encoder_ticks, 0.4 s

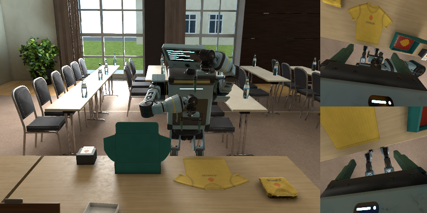R joints 89 17 -80 120 82 -102 102, 311 -18 236, 0 -1 -100, -1 -100 1, 110. L joints 132 3 -83 50 109 -115 53, 498 39 558, 0 0 -100, 0 -100 0, 110. Torso joints 497. Base. Camera 2122 -239 941, -96 0 -29, 0 100 1
3063,2238,1134,3414,2979,890,3205,110,3554,2082,1108,2617,3286,737,2654,110,497,0,0,2048

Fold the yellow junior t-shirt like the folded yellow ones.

3063,2241,1135,3417,2979,890,3206,110,3555,2079,1108,2616,3286,737,2655,110,497,1,13,2048
